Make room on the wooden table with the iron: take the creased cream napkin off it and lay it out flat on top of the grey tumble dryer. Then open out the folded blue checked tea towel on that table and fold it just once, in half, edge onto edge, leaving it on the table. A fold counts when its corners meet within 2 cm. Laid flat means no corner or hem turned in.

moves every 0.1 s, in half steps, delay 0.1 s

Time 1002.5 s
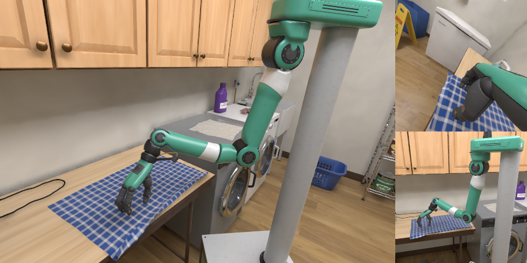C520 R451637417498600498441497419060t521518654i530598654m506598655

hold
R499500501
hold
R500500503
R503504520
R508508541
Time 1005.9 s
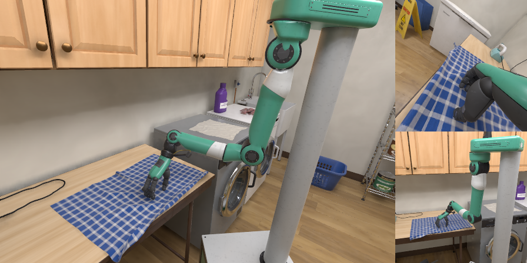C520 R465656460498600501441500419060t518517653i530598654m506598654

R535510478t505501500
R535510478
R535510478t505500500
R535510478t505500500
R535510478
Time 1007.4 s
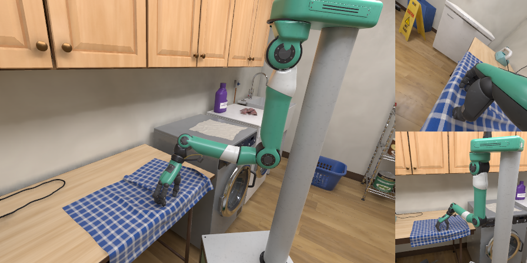C520 R477656451499600501441500419059t522518654i530598654m506598654

hold
Rt503499500
hold
hold
Rt503499501
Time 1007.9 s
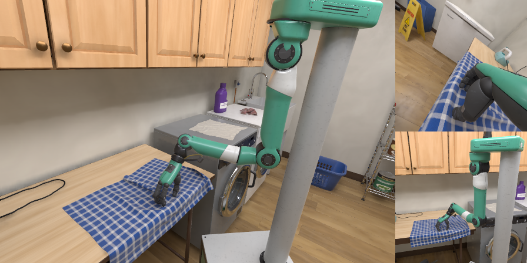C520 R477656451498600501441499419059t522518653i530598654m506598655

hold
Rm499500500
Rt503498500
hold
Rm500501500
Rm500501500
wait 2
R497510506
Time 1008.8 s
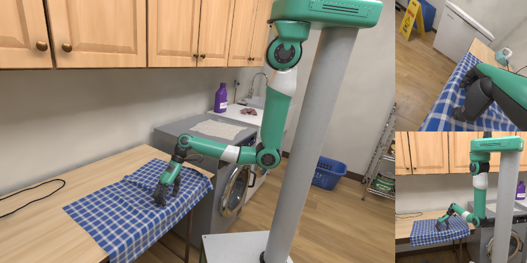C520 R477656451499600501442500419060t521518653i530598654m506598654

R486510512
R478510518
R474510522t497498500
R470510524t495498500m500501500
R470508524t493499500
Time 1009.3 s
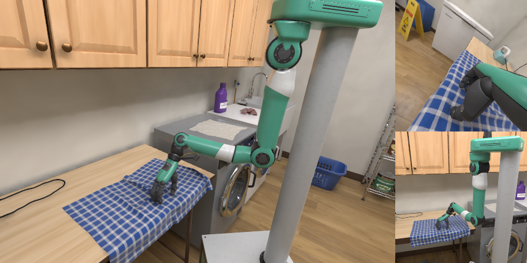C520 R471656455499600500441500419061t528516653i530598654m506598654

R471508522t492500500
R471508522t492500500
R470508524t492501500
R470508524t493500500
R471508522t497504500i500498500
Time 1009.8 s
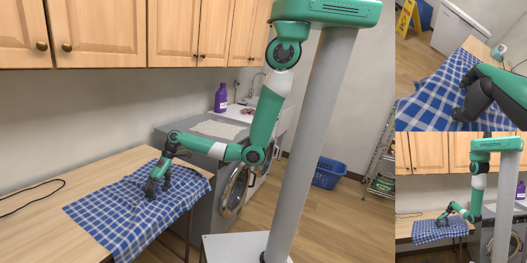C520 R463656461500600500441500419062t522516653i530598654m506599654

R471510522t499508499i500495500m500498500
R470508524t499510499i500494500m500497500
R470508524m500497500
R471508522t498504500m500497500
R471508522t498501500
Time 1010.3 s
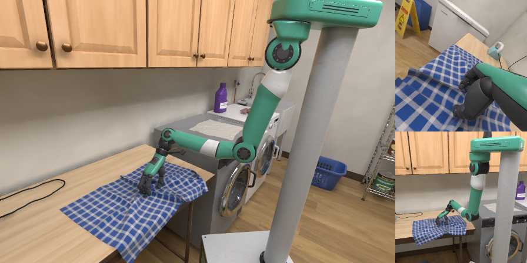C520 R455656467499600500441499419048t524525653i530592654m506596654

R471508522i500499500m500498500
R468508522t497498500
R471508522
R475508521
R483508515
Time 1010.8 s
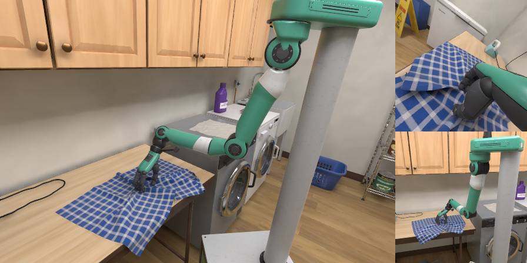C520 R447657473499600500441499419047t524525652i530591654m506594654

R493508504500500500500t497498501
R499508501
Ri500501500
Rm500499500
hold
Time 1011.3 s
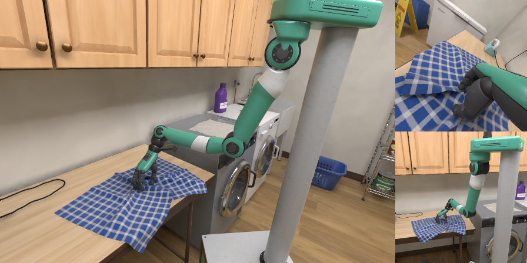C520 R446656473500600500441500419047t525525653i530591654m506593654

hold
hold
hold
hold
hold
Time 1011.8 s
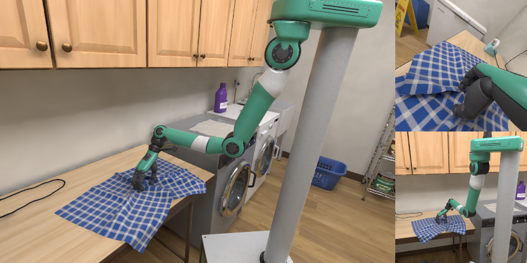C520 R446656473500600500441500419046t525525653i530591654m506593654

hold
hold
hold
R501494501
R500476500
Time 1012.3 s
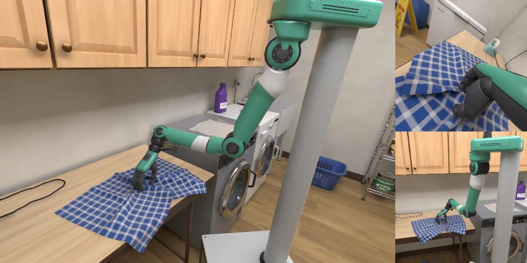C520 R447656473500600500441500419047t523524653i530591654m506593654

R494460497499502501500
R489452495497506503500
R480452489496514504500
R473454485495520506500t500495500i500506501m500505501
R474464487493520504500t500494500i500507501m500506501
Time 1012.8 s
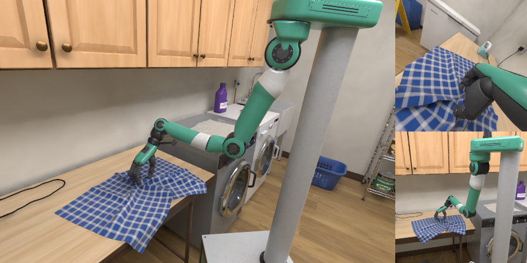C520 R442644471496600497433496426050t522523653i530593654m506594654

R480474489494516503500
R490486493497508503500m500502500
hold
hold
hold
R489500495499506501500t500504500i500496500m500497500
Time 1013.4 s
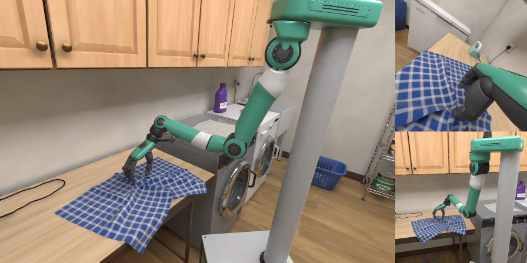C520 R439640470494600495428492431060t521518653i530598655m506598655

R478500488499514504500t500510500i500491500m500491500
R467502483497522509500t500513500i500487500m500488500
R457502479496528510500t500511500i500486500m500488500
R453502474496532510500t500509500i500492500m500495500
R453502474496534513500t500503500i500495500m500494500
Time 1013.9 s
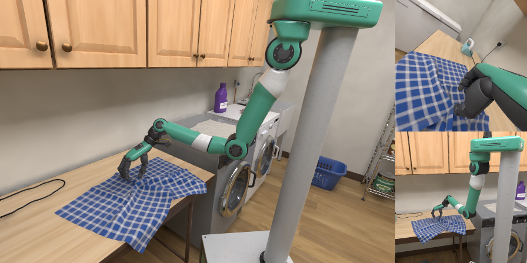C520 R430640465488599494417487446033t522530654i530583655m506585655

R451502473496534513500t500504500
R451500473495532511500t500504498i500496498m500497499
R451500473496532513500t500502500i500500499m500499500
R450502475497534511500
R450502475497534511500
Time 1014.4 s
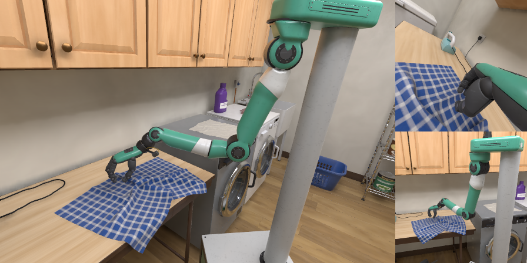C520 R416641458477597496406476475024t522536653i530579654m506581654

R451502473496534513500
R450502472496534513500
R451502473496532513500
R457504476496532513500
R463508478497530511500
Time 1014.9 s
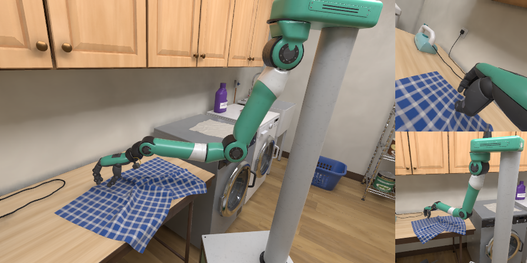C520 R402642452466594502406466507025t522535654i530581654m506581655

R461524477499518507500
R458538477
R466542484
R480536489
R491528495
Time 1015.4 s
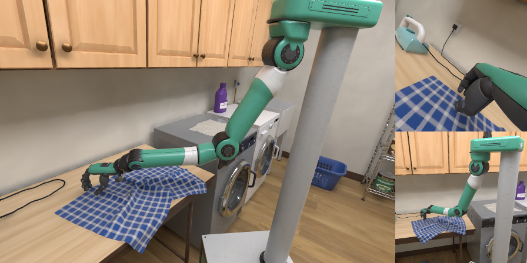C520 R392651447463593505409463518025t522535654i530581654m506581655

R497520497
R500510500
hold
R499502501
hold
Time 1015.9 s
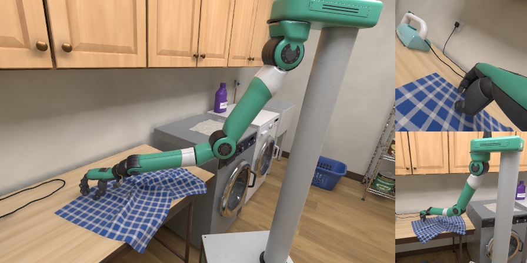C520 R391654446463593505409463517025t522536653i530581654m506581655

hold
R499502501t499499500
R489502509
R481504518
R477502522
